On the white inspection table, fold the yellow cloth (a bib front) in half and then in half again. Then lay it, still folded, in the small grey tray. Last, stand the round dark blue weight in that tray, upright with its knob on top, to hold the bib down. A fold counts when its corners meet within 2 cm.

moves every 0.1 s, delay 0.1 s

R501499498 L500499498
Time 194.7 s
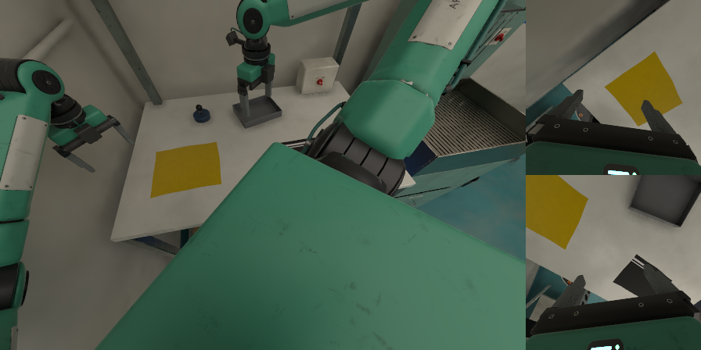C558 R494585367500600501556499583110e583505353 L390598326500600500556500583110e386581240

L501501498500501500500
L502507498500505500500
R500499499 L505517496500512500500e505515499
L508527494500520500500e508525497
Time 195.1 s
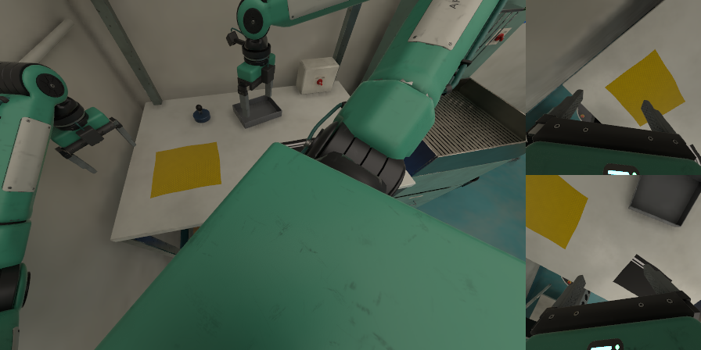C558 R494585367500600501556499583110e583505353 L390601326500600500560500580110e386581240

L512535493500526500500e511532494
L514539491500529500500e512534492
L515540490500530500500e514535491
L515536490500528500500e514531491
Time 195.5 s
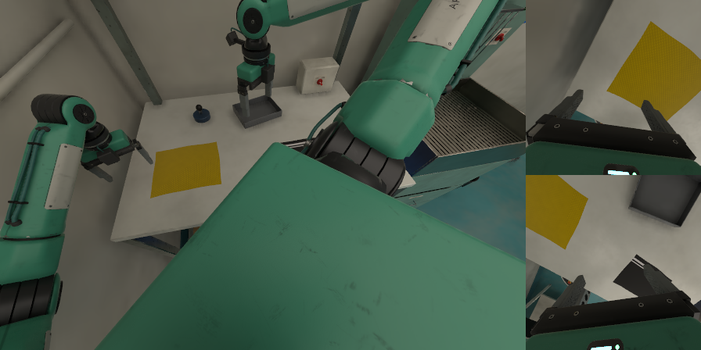C558 R494585367500600501556499583110e583505353 L395616323500600500586500551110e390594237

L513529491500524500500e512525493
L510520493500517500500e509518495
L506510496500509500500e506510498
L502502498
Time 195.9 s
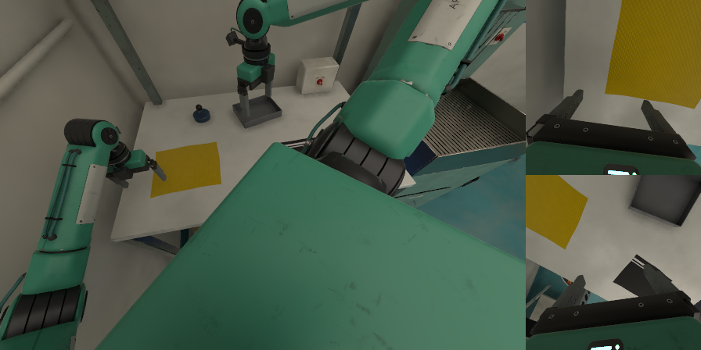C558 R494585367500600501556499583110e583505353 L400627320500600500597500523110e395605233

hold
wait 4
L501498498
L501498497
hold
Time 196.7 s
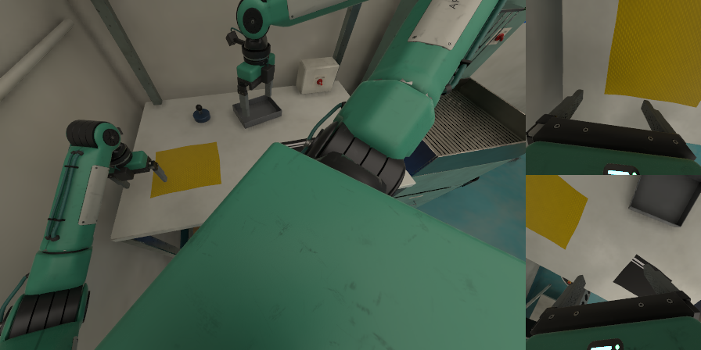C558 R494585367500600501556499583110e583505353 L400628320500600500598500522110e396606233

hold
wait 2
R500499500500501500500
R500500502500502501500e501507504
R500502505499504502500e505514506
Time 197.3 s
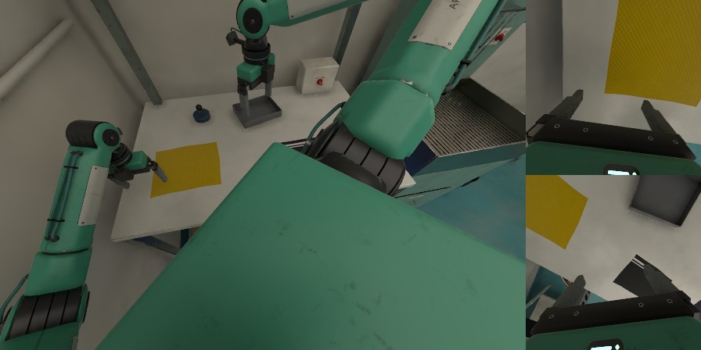C558 R494585368500600501556500583110e582505353 L400628320500600500598500522110e396607233

R501503508499506503500e507518506
R500505510498508503500e507523508
R499507512498510504500e507529510
R497511513497511504500e506534512
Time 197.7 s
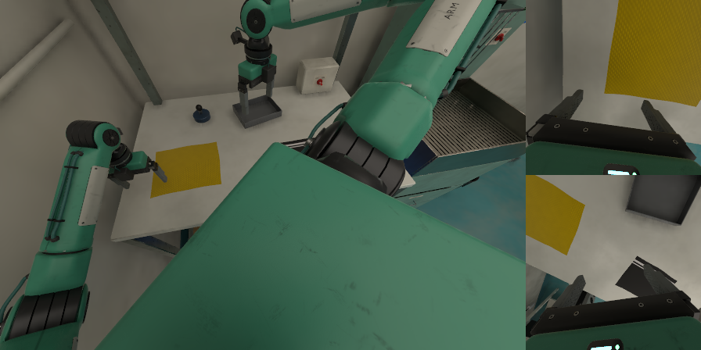C558 R494587371496600499563504578110e585512356 L400628320500600500598500522110e396607233

R495513515496512504500e504540514
R493517515496512504500e501544515
R490519514495513504500e498546515
R485522512494513503500e493551517
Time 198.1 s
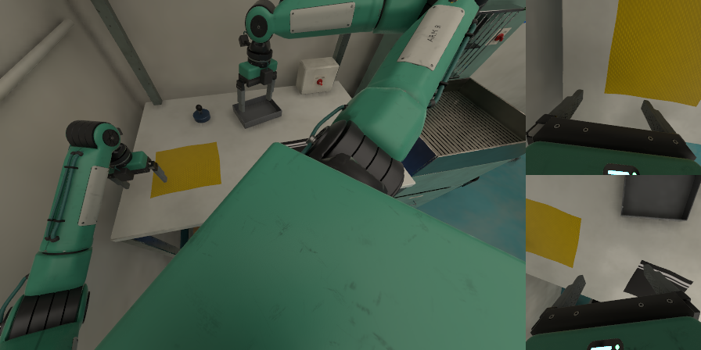C558 R492593378489599494575512565110e588528360 L400628320500600500598500522110e396607232

R480524511494513503500e487554518
R475525509494512502500
R469525506494511501500
R464526502494510499500e464550519
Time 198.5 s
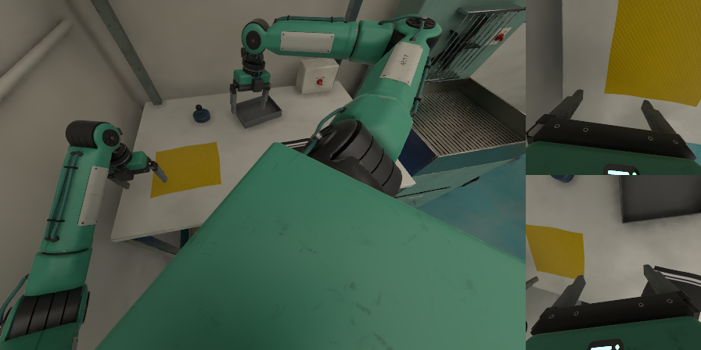C558 R483603384483598487585521548110e583549367 L400628319500600500598500522110e395607232

R459524498494509498500e459545517
R453520495496507498500e453539516
R450519491497506497500e448535514
R448515489498505496500e443526513
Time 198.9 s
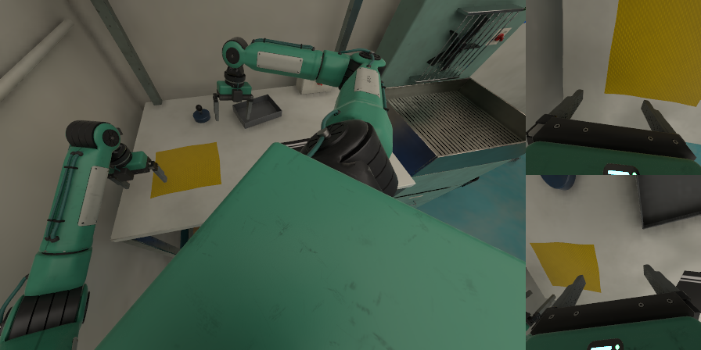C558 R466614384483597480591523534110e566568374 L400628319500600500598500522110e396607232

R447510486500505495500e441520510
R447505484502504495500e440515507
R449502482503503495500e441510504
R452498482504503495500e442504502
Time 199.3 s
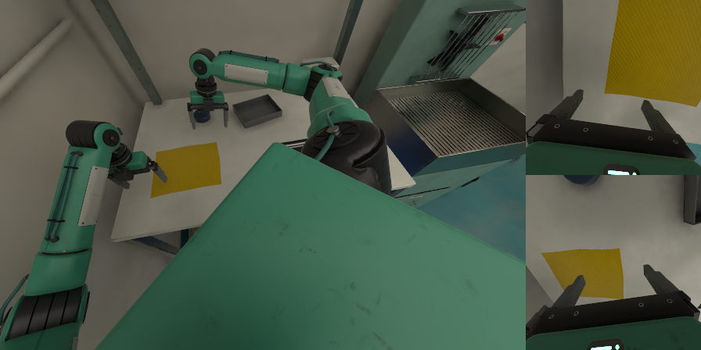C558 R444619379488597480595517527110e542577379 L401628319500600500598500522110e396607232

R454495482505502496500e445498500
R458492483506502496500e449495498
R463491484507502496500e453493496
R467490485507502497500e458491495
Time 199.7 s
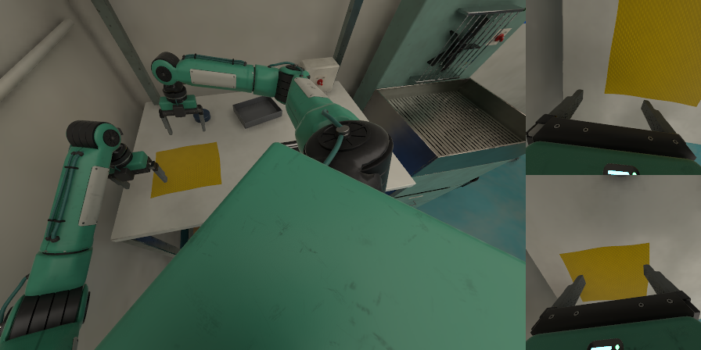C558 R424618372495599487597508524110e519577379 L401628319500600500598500522110e396607232

R472489487507501498500e464490495
R477490488506501498500e471490495
R482491491505501499500
R487492493504501499500
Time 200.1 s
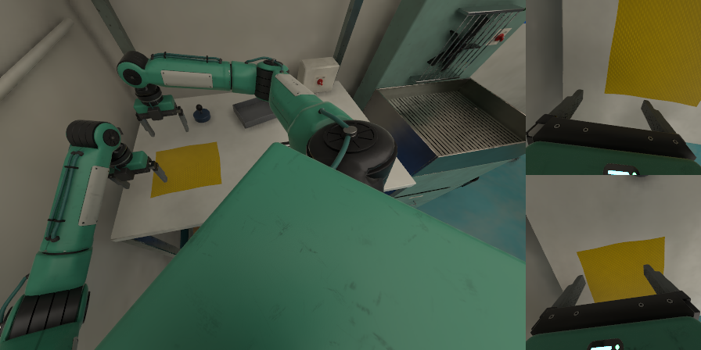C558 R412614367499600496597502523110e504572377 L401628319500600500598500522110e396607233

R493495495
R497497497
hold
R500499498
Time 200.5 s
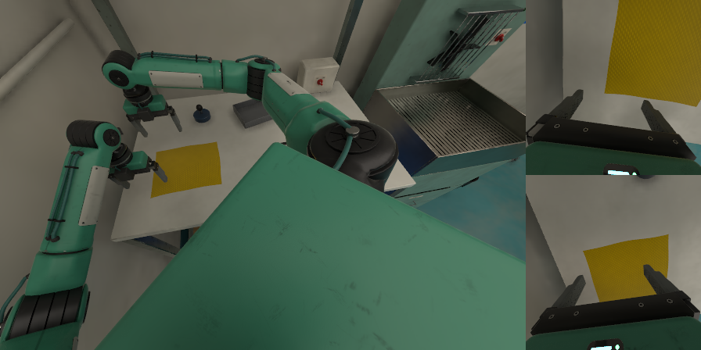C558 R408613365500600499598500522110e499571376 L401628320500600500598500522110e396607233

hold
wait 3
R501498497
hold
hold
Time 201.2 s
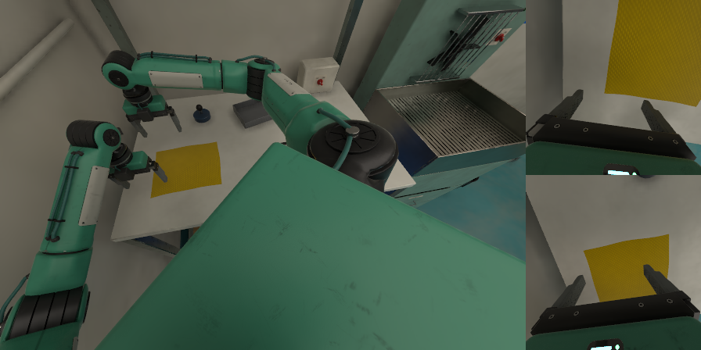C558 R408613365500600499598500522110e499571376 L401628319500600500598500522110e396607233

hold
R488502499501500500476 L500506499500500500469e496497498
R475507498501500500460 L500513499500500500460e492495495
R464512497501500500460 L499517498501500500460e490494493
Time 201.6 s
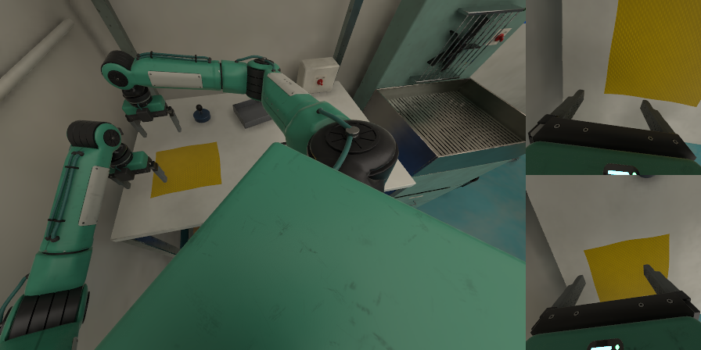C558 R406613365500600500598500522105e497571375 L401629320500600500598500522096e395606232

R462518498501500500464 L500516498501500500473e491494494
R474529498 L501509499e494495498
R489539498500500501500
R498538499
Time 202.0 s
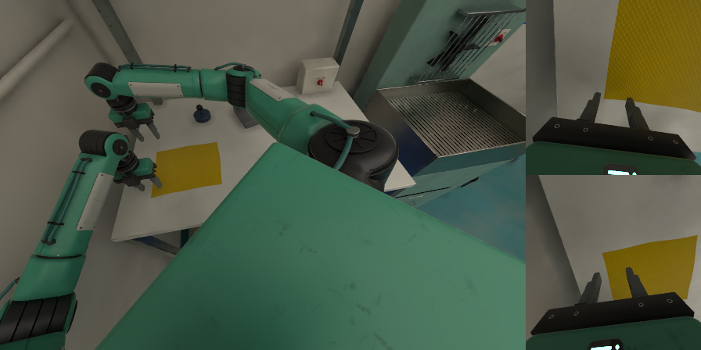C558 R392622365501600500598499522047e485574369 L401635320500600500598500522047e392604230

R500531499 L501498499
R500517499
hold
hold
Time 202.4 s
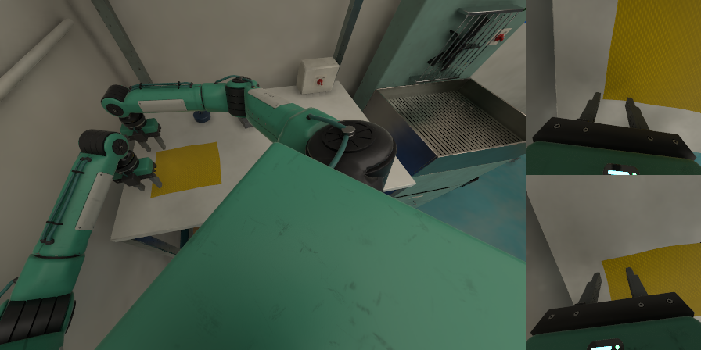C558 R391635365500600500598500522047e484580367 L401635320500600500598500522047e392604229

hold
hold
R501499498
R501505498500499500500 L502505499500499500500
R500515499500497500500e496504497 L506515499500497500500e498499499
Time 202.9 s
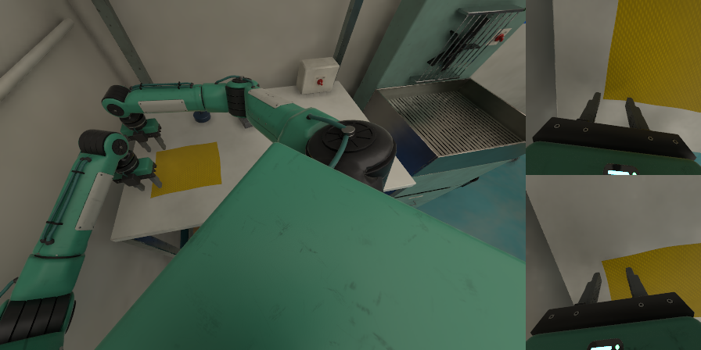C558 R391635365500600500598500522047e484580367 L401635320500600500598500522047e392604230

R500520499500497500500 L506520499500497500500e497498498
R500516499500498500500 L502515499
R501510498 L501510498
R501505498 L501506498
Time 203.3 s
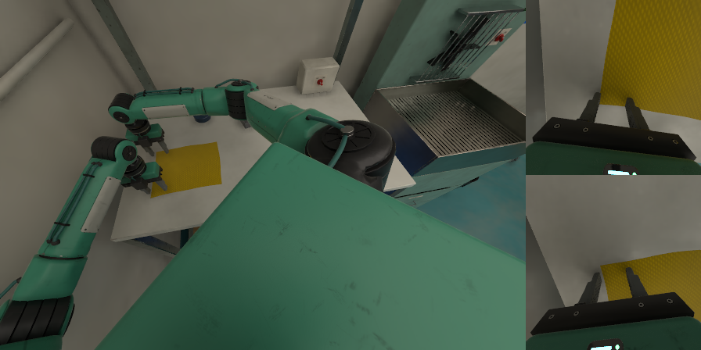C558 R391642365500600500597500525047e484582366 L403642320500600500597500525047e392604229

R501503499 L500503498
hold
hold
hold
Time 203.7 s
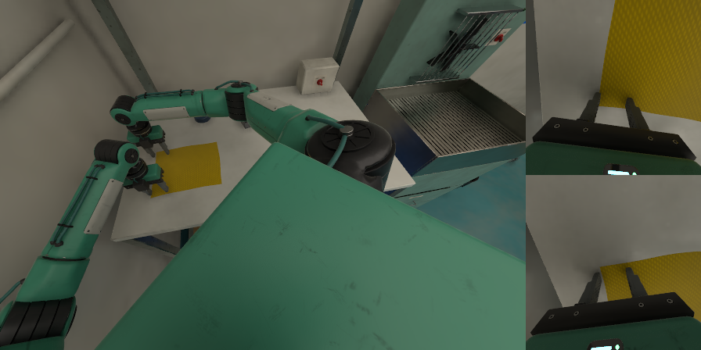C558 R391643365500600500597500525047e483583366 L403644320500600500597500525047e392605229

L500501499
R500502499
L500502499
R501501499
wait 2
R501501499500500500488 L500502499500500500490
R502501499 L501501499500500500490
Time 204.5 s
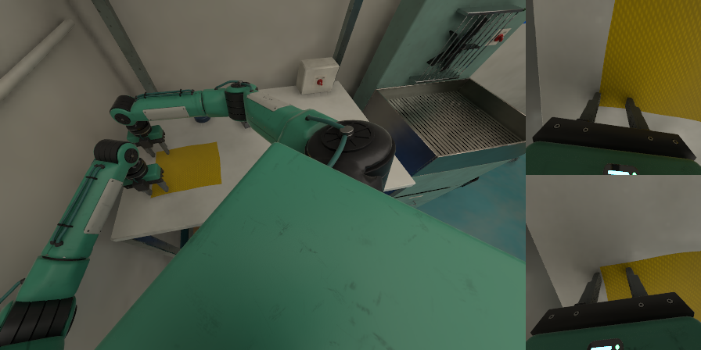C558 R391643365500600500597500525047e483583366 L403644320500600500597500525047e392605229

R503501499500500500490 L503501499500500500490
R505501500500500500490 L505502500500500500490
R506501500500500500490 L505501500500500500490
R505501500500500501490 L505501500500500500490
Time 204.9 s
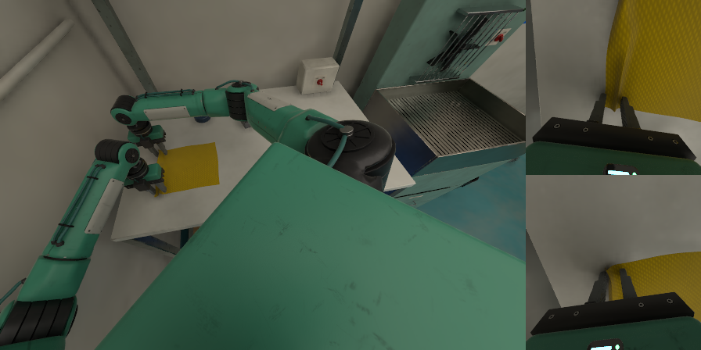C558 R392643365501600500597499525025e484583367 L404644320500600500597499525027e392605229

R505502500500500501492 L505502500500500500490
R506502500500500500493 L505502500500500500491
R505501500 L505502500499500500493
R504501500 L504502499
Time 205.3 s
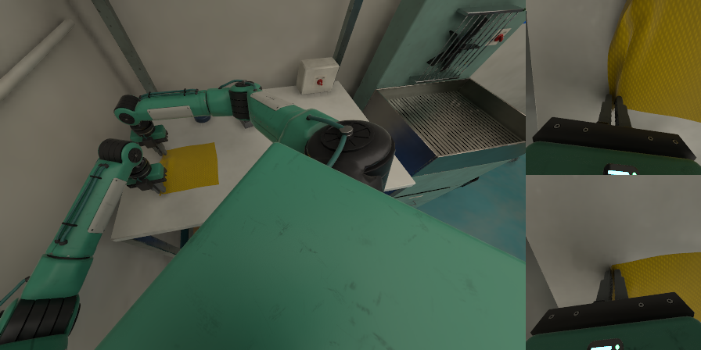C558 R394643365500600500597500526006e486583368 L405644321500600501597500525007e393606230

R504502500 L503502499500500500495
hold
hold
hold
